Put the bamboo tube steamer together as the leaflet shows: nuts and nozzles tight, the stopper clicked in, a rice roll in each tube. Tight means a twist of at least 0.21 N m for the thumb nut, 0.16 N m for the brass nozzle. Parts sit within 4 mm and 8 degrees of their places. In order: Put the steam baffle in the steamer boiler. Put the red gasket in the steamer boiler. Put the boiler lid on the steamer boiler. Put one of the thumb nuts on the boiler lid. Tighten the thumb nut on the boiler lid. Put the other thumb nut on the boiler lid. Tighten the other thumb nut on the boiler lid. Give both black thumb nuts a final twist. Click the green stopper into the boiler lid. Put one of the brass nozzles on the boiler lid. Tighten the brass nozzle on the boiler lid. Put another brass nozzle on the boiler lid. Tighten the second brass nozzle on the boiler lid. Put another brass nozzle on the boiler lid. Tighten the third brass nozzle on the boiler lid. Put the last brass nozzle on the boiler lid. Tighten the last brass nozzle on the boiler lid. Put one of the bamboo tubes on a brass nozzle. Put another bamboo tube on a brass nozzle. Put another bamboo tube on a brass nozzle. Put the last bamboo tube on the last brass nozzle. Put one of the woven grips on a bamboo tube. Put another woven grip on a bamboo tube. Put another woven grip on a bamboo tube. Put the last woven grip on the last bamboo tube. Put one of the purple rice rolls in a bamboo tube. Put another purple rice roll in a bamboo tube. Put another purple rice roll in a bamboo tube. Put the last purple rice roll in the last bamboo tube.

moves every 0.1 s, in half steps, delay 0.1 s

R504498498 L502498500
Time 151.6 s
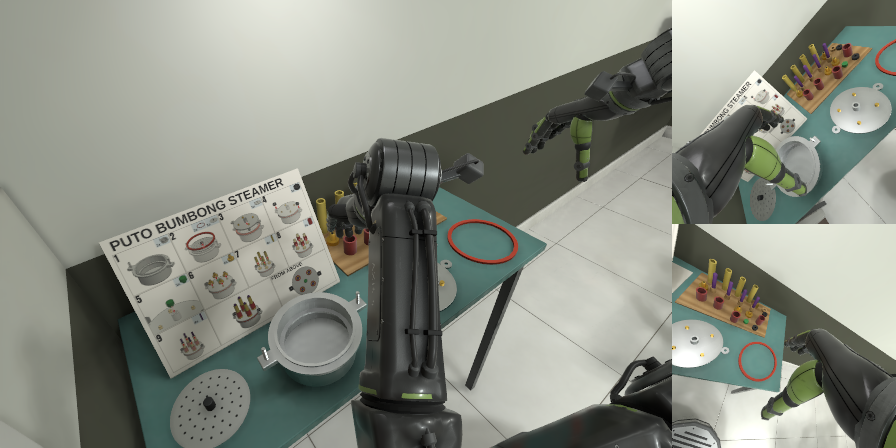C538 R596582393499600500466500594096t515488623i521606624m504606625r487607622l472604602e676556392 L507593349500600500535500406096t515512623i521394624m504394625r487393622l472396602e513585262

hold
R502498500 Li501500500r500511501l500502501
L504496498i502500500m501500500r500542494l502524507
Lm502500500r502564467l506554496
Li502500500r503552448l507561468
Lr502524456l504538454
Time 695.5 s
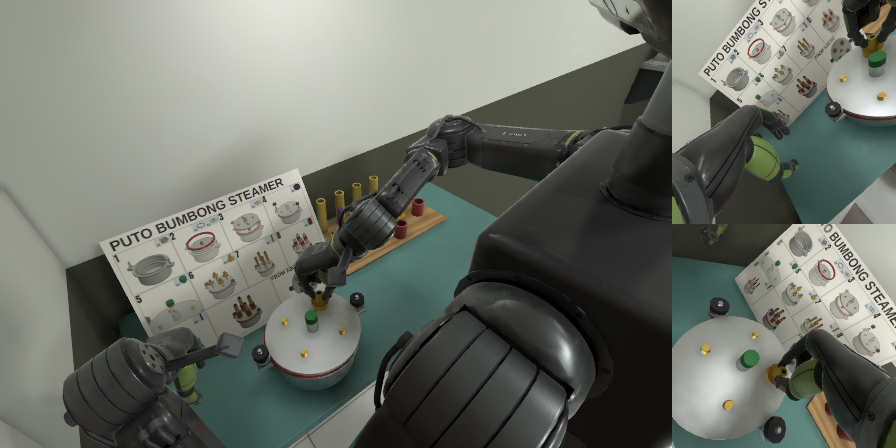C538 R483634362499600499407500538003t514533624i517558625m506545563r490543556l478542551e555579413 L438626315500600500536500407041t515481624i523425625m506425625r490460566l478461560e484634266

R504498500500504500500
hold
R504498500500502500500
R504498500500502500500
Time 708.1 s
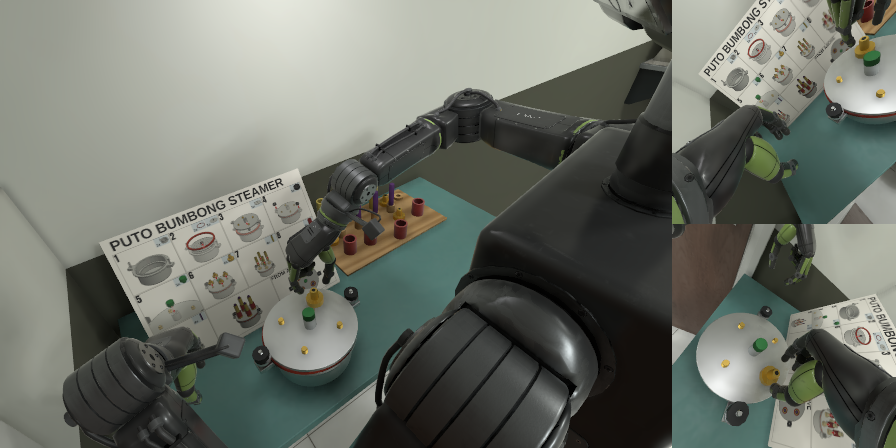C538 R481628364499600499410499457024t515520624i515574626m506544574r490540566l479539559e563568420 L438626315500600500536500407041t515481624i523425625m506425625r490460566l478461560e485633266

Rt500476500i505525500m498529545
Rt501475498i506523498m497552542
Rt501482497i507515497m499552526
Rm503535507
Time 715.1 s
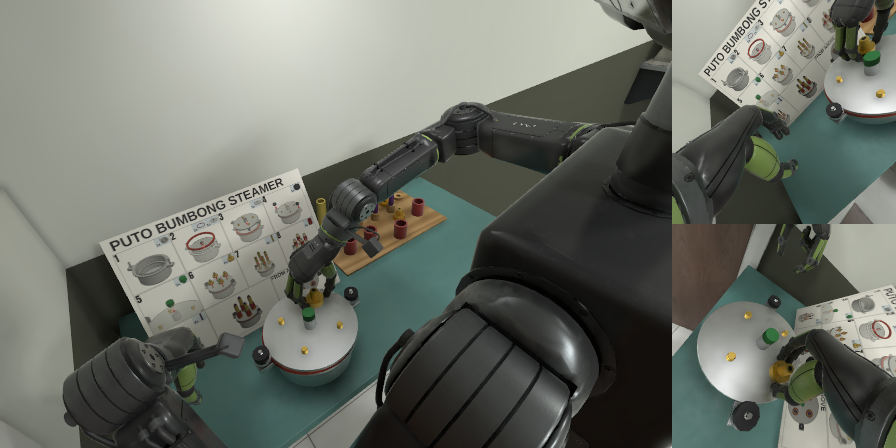C538 R481638364500600499410500457032t515523624i524570625m506570625r490540566l478539560e563575419 L438626315500600500536500407041t515481624i523425625m506425625r490460567l478461560e485633266

Rr500500497l501501497
Ri499492499m500493498r500500497l501500497
Rt503513497m500493498l501500498
Rt504514497r499500497l500500498
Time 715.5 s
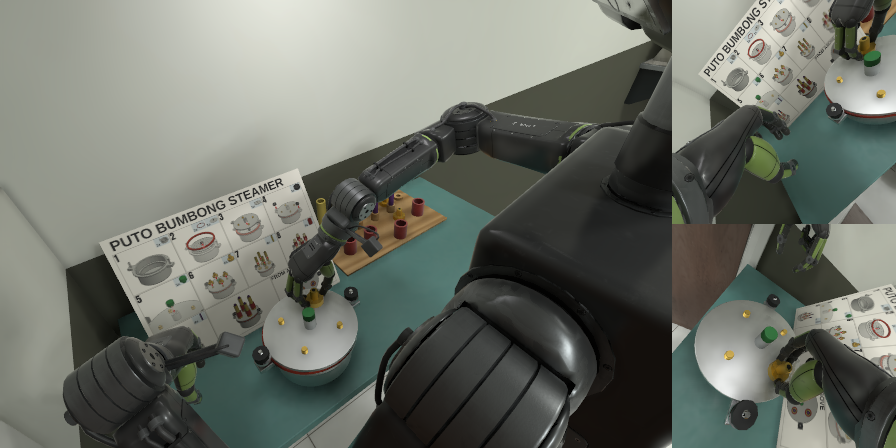C538 R481638365500600499410500457023t513529623i524567625m506567624r491540562l479540556e563575419 L438626315500600500536500407041t515481624i523425625m506425625r490460567l478461560e485633266

Ri499492498m500492498r499500497l500500498
hold
Rt504513497m500493498r500501497l500501498
Rt504511497i499493498
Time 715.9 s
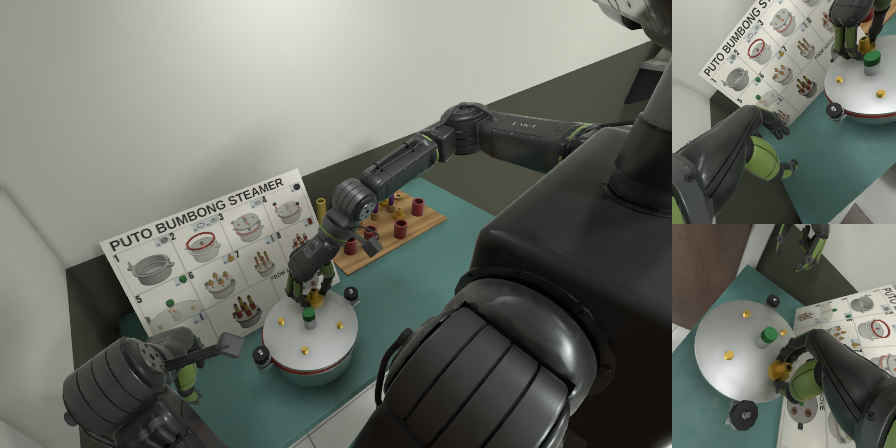C538 R481638364500600499410499457023t512529623i524566625m505566625r490540559l478539553e563575419 L438626315500600500536500407041t515481624i523425625m506425625r490460567l478461560e485633266

R506502498t504510498i499494499l500501498
Rt504509498m501495499r500501499l501501499
Rt503509498
Rr499501499l501501499
Rt503508499i499495499r499501499
Rt503507499m500496499
Rt503506499i499496499r500501500
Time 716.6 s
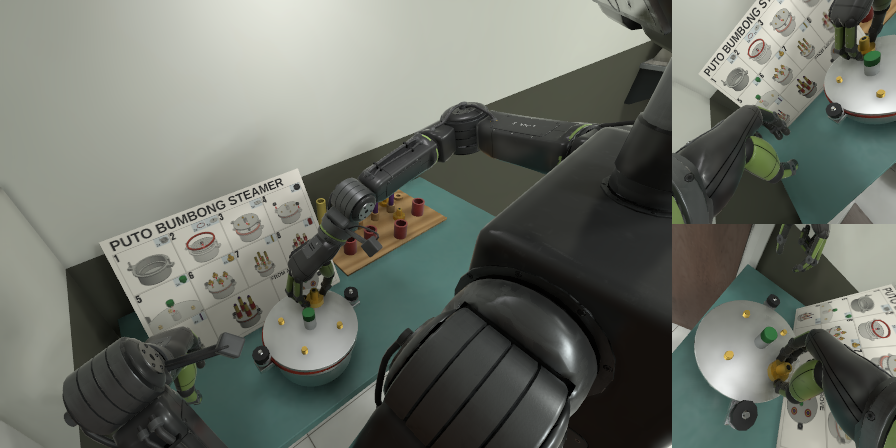C538 R480638364500600500410500457023t512528624i524566625m506566625r490542556l478542551e563575419 L438626315500600500536500407041t515481624i523425625m506425625r490460567l478461560e485633266

Rt503505499l500500501
Rt503504499m500497499r500500501
Rt502504500i500496500r500499502l501499502
Rt502505499r500499502
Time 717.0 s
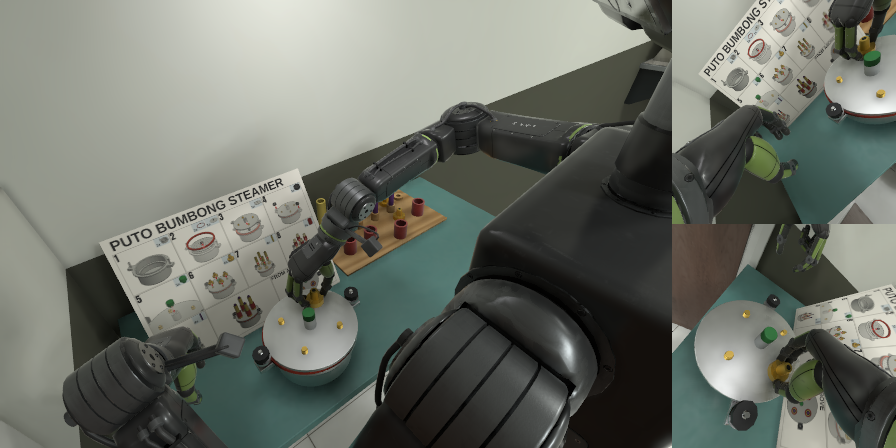C538 R480638364500600500410500457024t513527624i523567625m506566625r490543556l477542551e563575419 L438626315500600500536500407041t515481624i523425625m506425625r490460567l478461560e485633266

Rt502506499m500496499
Rt503505499i499497499m500497499
Rt503503500r500500501l501500501
Rt503502500m500497500r500500502l501500502
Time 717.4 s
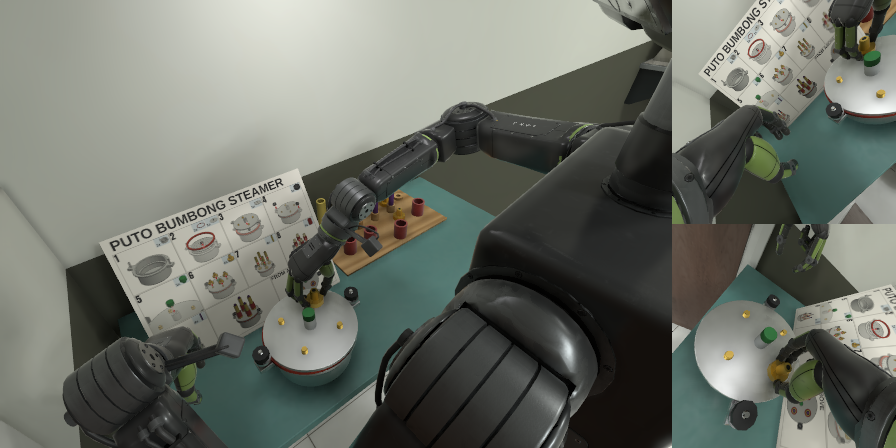C538 R481638364500600499410500457024t513527624i524567626m506567625r490542558l478541553e563575419 L438626315500600500536500407041t515481624i523425625m506425625r490460567l478461560e485633266

Rt503504500
Rm500498499
Rm500497499
Rt502503499m500498499r500500501l501499501
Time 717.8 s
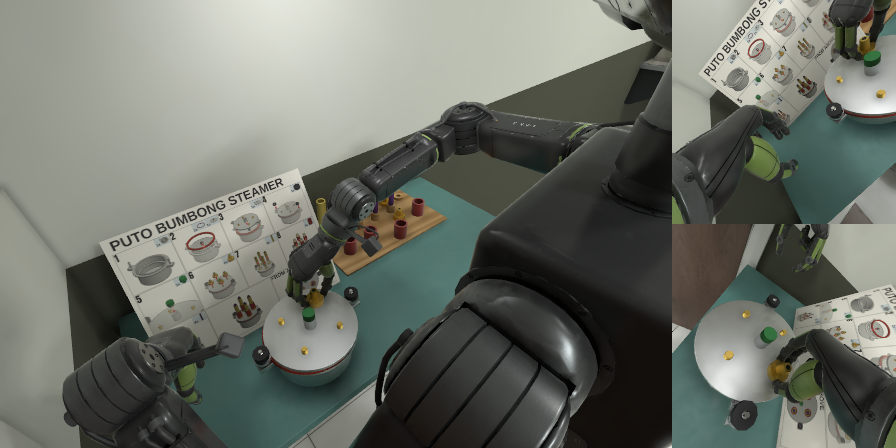C538 R481638364500600500410500457025t514527624i523567625m506566625r490541560l478541555e563575419 L438626315500600500536500407041t515481624i523425625m506425625r490460566l478461560e485633266

Rt502502500i500498500m500499500
Rt501501500i500497500m500498500r500499502l500499501
Rt502504499i500496499m500497499l500500501
Rt502504499i500496499m500497499
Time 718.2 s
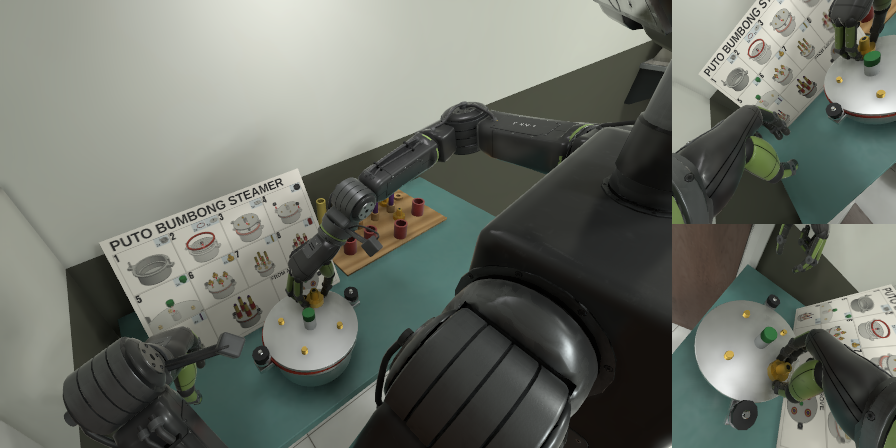C538 R481638364500600499410500457026t513526625i524568626m506567626r490541562l478539556e563575419 L438625315500600500536500407041t515481624i523425625m506425625r490460567l478461560e485633266

hold
Rm500498499
Rt502508499i499495499m500496499r500501499l501500499
Rt502509499i499494499m500495499r500501497l501501498
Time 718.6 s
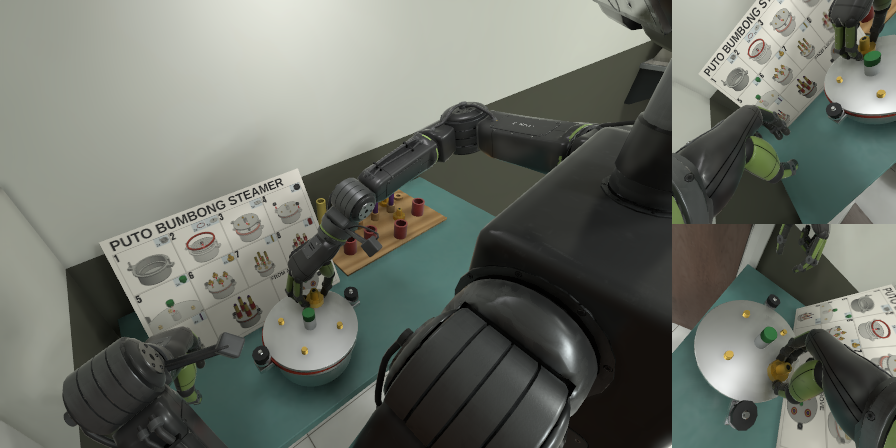C538 R481638364500600500410500457026t513526624i524567625m506566625r490540563l478540557e563575419 L438626315500600500536500407041t515481624i523425625m506425625r490460567l478461560e485633266

hold
Rt503505499i500495499m500496499r499500497l500501498
Rt503504499i500496499r499501498l500500498
Rt503503499m500497499r499500500l500500499
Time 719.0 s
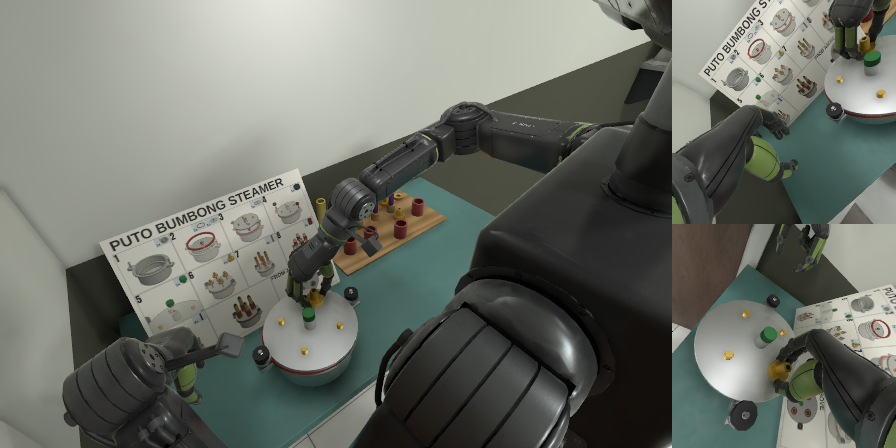C538 R480638364500600500410500457024t513528624i524566625m506566625r490541559l478541554e563575419 L438626315500600500536500407041t515481624i523425625m506425625r490460567l478461560e485633266

Rt502502500i499497500r500500501l501499501
Rm500498500r500499502l501499502
R506502498t503502500r500500503l501499502
R504502498i499497499r500500503l501500502
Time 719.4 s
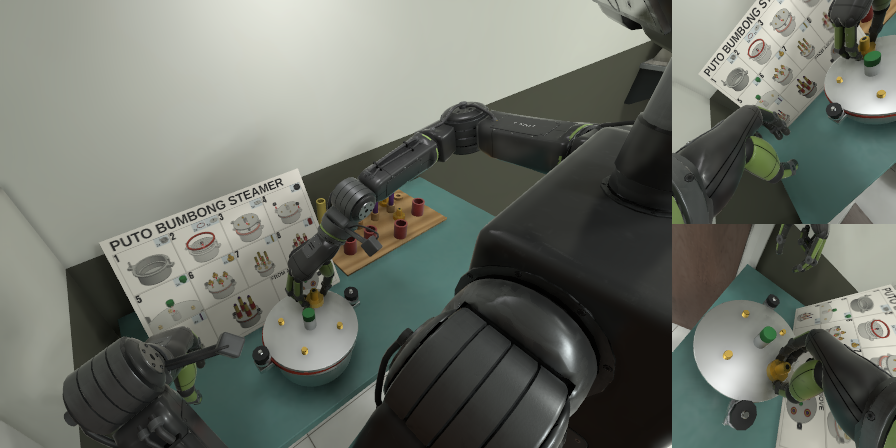C538 R480638365500600500410500457025t513526624i524567626m506566626r490541560l478540555e563575419 L438625315500600500536500407041t515481624i523425625m506425625r490460567l478461560e485633266

hold
Rl500500502
Rt501502500r500499501
R506500498
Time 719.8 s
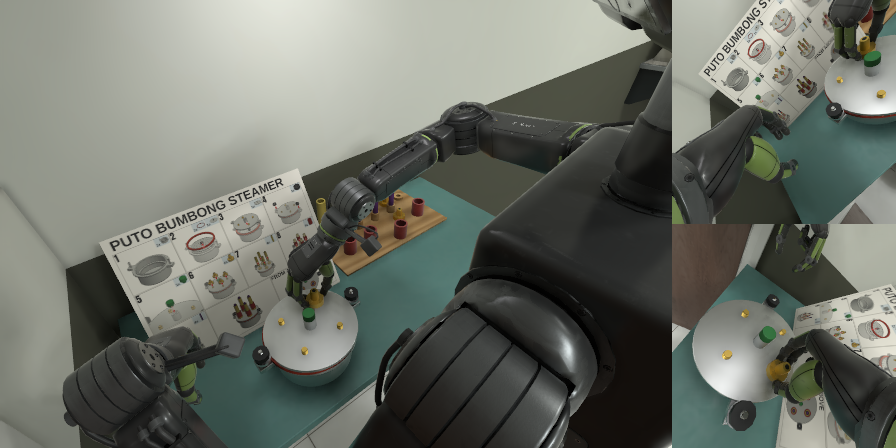C538 R480638365500600499410500457025t513526624i524567626m506565626r490541563l478540557e563575419 L438626315500600500536500407041t515481624i523425625m506425625r490460566l478461560e485633266

Rr500500501l501500501
Rr500500501
hold
Ri499498500m501501500
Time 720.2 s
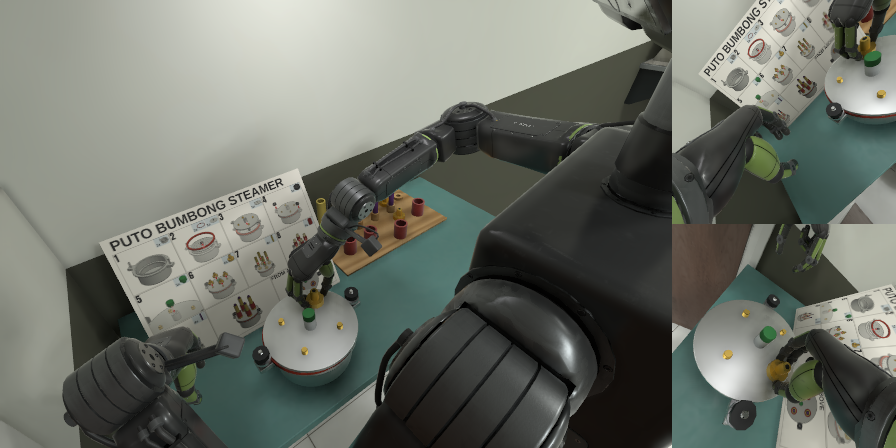C538 R480638365500600500410500457025t513526625i525568626m506565626r490540564l479539558e563575419 L438626315500600500536500407041t515481624i523425625m506425625r490460566l478461560e485633266

Ri499496500m501499500
Ri499498500m501500500
Ri499496499m500498499
Ri499498499m500499499
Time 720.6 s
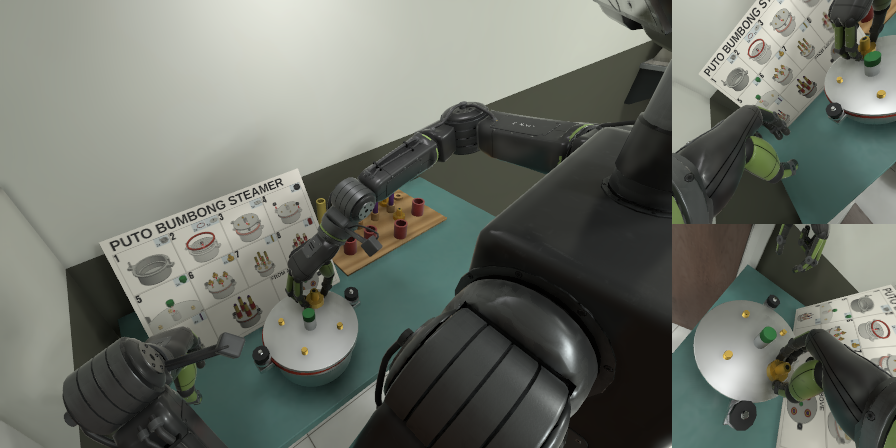C538 R480638364500600500410500457027t514526625i524568626m506567626r490540565l479540559e563575419 L438625315500600500536500407041t515481624i523425625m506425625r490460566l478461560e485633266

Ri500498499
Ri500497500m500498500
hold
Ri500498500m500499500
hold
Ri499497499m500498499
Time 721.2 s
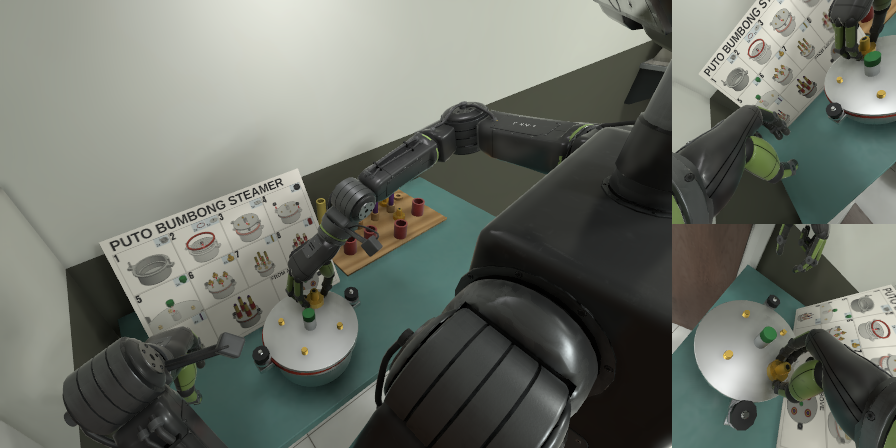C538 R481638364500600499410500457026t514526625i524567626m506566626r490540565l479540559e563575419 L438625315500600500536500407041t515481624i523425625m506425625r490460567l478461560e485633266

Ri499498499m500499499
R504500498
R504500496i500496500m500498500
R504500496t501503500i500496500m500497500
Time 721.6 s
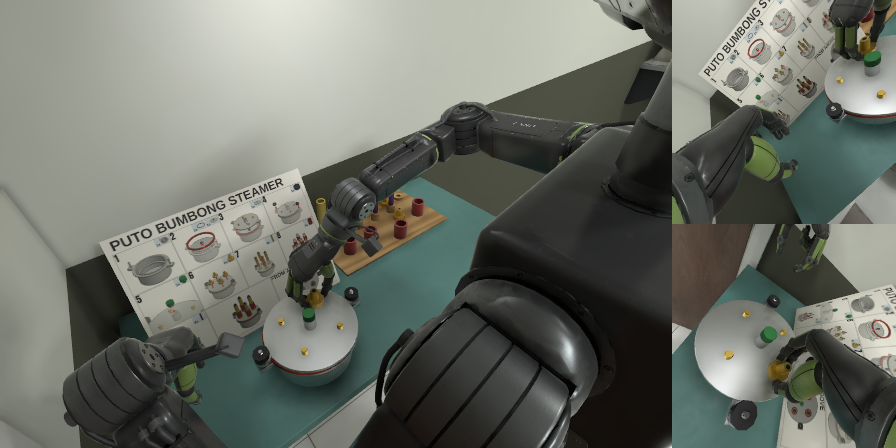C538 R481638364500600500410500457026t514527624i524568626m506567625r490540565l479540559e563575419 L438626315500600500536500407041t515481624i523425625m506425625r490460567l478461560e485633266

Rt502504499i500496499r500500499l500500499
hold
Rt503503499
hold
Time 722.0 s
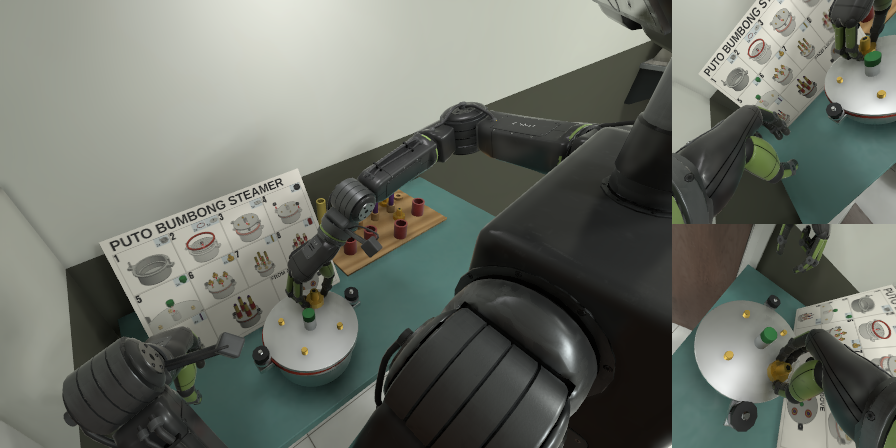C538 R480638364500600500410500457025t513526624i524567625m506566626r490540564l478540558e562575419 L438626315500600500536500407041t515481624i523425625m506425625r490460566l478461560e485633266

Rt502503500
Rt502507499i499495500m500496499
Rt502513498i499493499m500494498r500501498l501500498
Rt503516496i499491498m500492497r500500497
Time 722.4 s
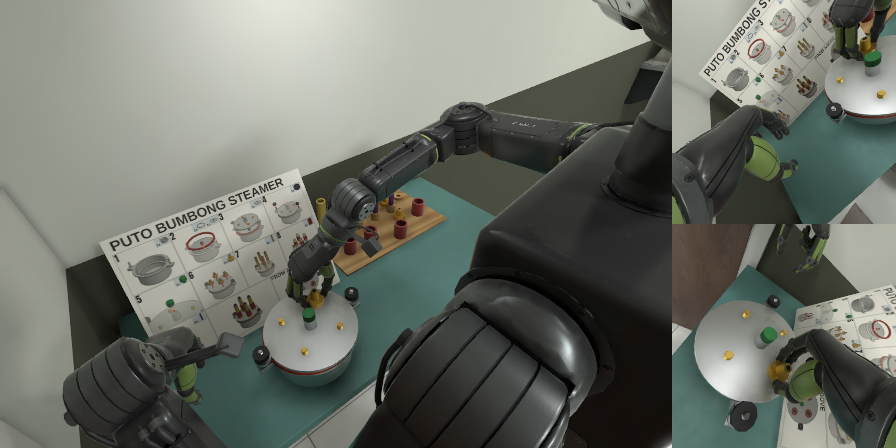C538 R481638364500600500410500457024t513527624i524566626m506565626r490540564l478540558e563575419 L438626315500600500536500407041t515481624i523425625m506425625r490460566l478461560e485633266

R506500498r500500497l501501498
Rr500500497l501501498
Rr500500497l500500498
Rl500500498
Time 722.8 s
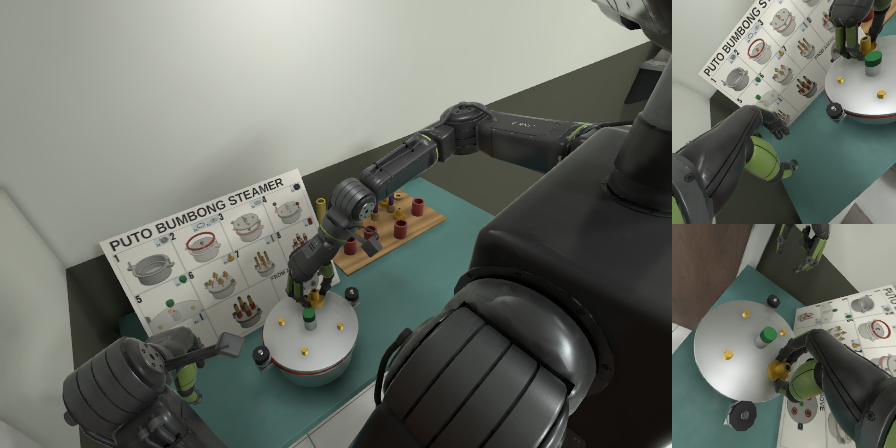C538 R481638364500600500410500457021t512529624i525565626m506565625r490540560l479540555e563575419 L438626315500600500536500407041t515481624i523425625m506425625r490460566l478461560e485633266

Rr500501497l500500498
Rl500501498
Rl500501498
Rm501494498r499501499
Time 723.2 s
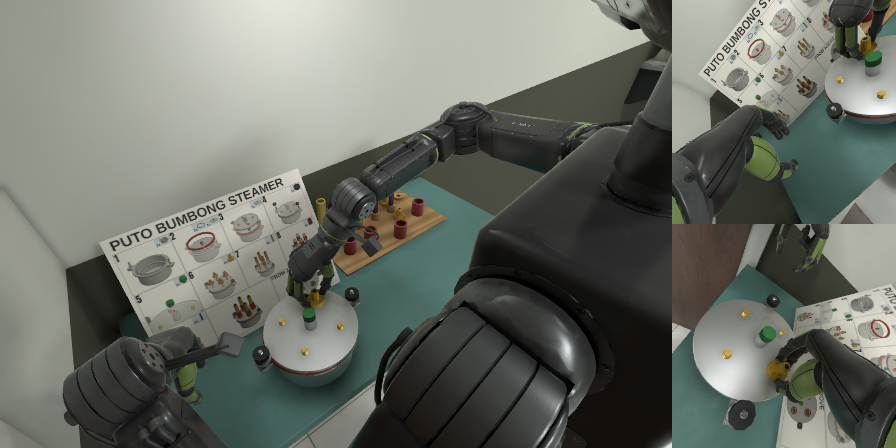C538 R481638364500600500410500457020t512529624i525566626m505563625r491541557l478541552e563575419 L438626315500600500536500407041t515481624i523425625m506425625r490460566l478461560e485633266

Ri498490498l500501499
Rr499501499
Rr500501499
Rt504514496i497490497m500494498
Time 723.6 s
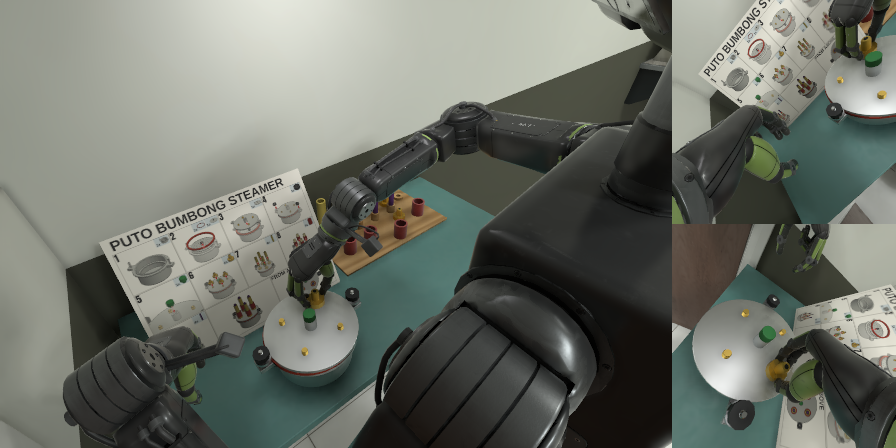C538 R481638364500600500410500457020t512529624i525566626m506562624r490542556l478542551e563574419 L438626315500600500536500407041t515481624i523425625m506425625r490460566l478461560e485633266

hold
hold
hold
hold
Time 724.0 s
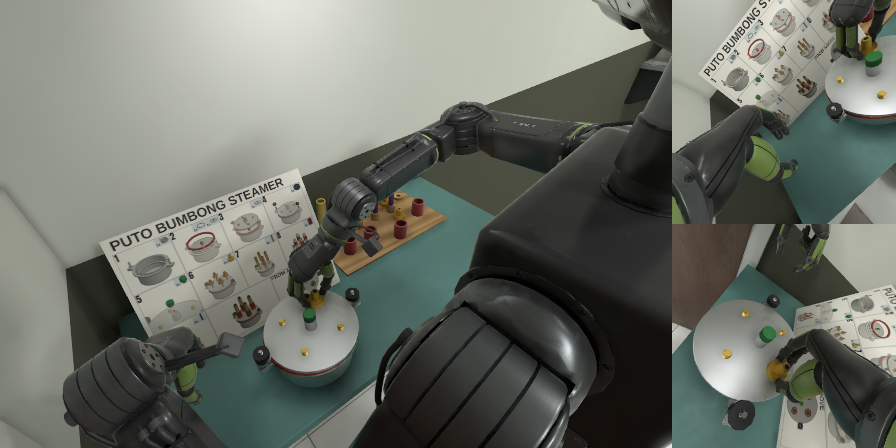C538 R481638364500600500410500457019t511529624i525566626m505561624r490543556l478542551e563575419 L438626315500600500536500407041t515481624i523425625m506425625r490460566l478461560e485633266

hold
R504500496
hold
hold
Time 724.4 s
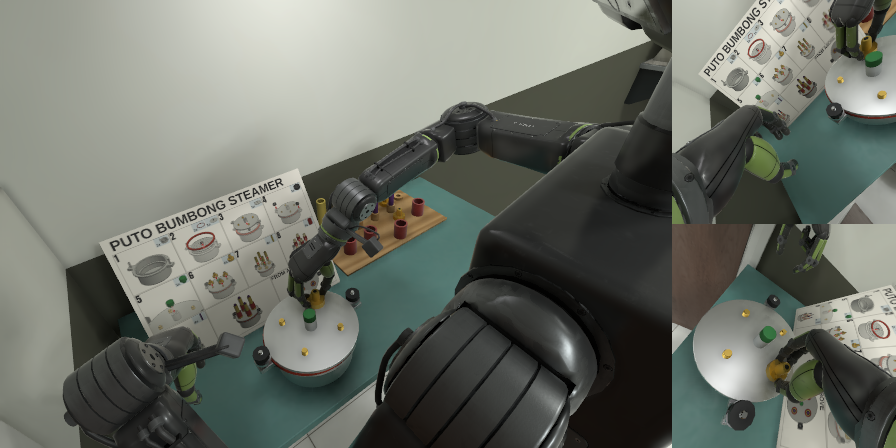C538 R481638364500600500410500457019t511530623i524566626m505561624r490543555l478542551e563575419 L438626315500600500536500407041t515481624i523425625m506425625r490460566l478461560e485633266

R504498500500500500500
hold
hold
hold
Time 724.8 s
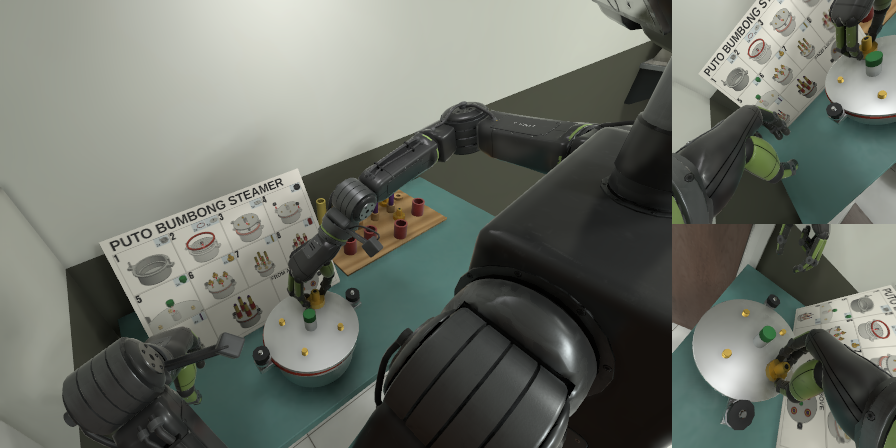C538 R481638364500600500410500457019t512530623i524566626m505561624r490543555l478542551e563575419 L438626315500600500536500407041t515481624i523425625m506425625r490460566l478461560e485633266

Rt503510498i499493498m500497499
Rt501503500i500498500m500499500
Rt499499500i500501500m500502500
Rt499497500i500503500m500504500
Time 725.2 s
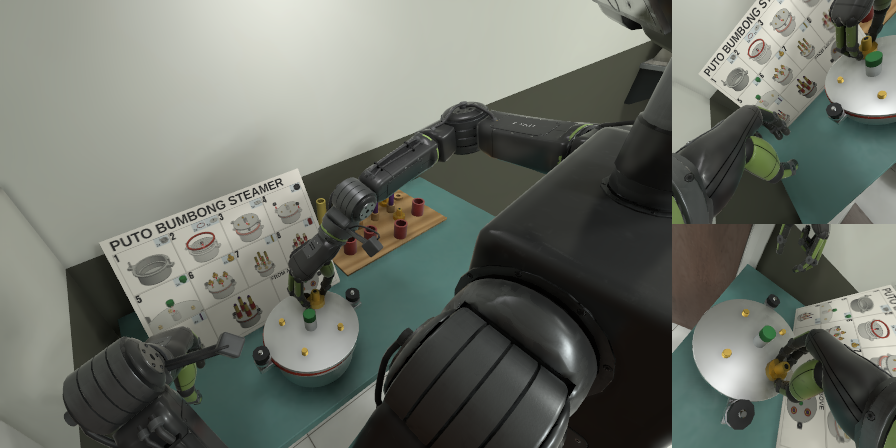C538 R481638364500600500410500457020t512529624i525567626m505561625r490543555l478542551e563575419 L438625315500600500536500407041t515481624i523425625m506425625r490460566l478461560e485633266

R502498498t501489500i500510499m500514500r500499503l500499502
Rt502486500i499512499m501517500r500498506l500499504
Rt503490500i499508499m501513500r500498508l500499504
Ri499503500l500499505
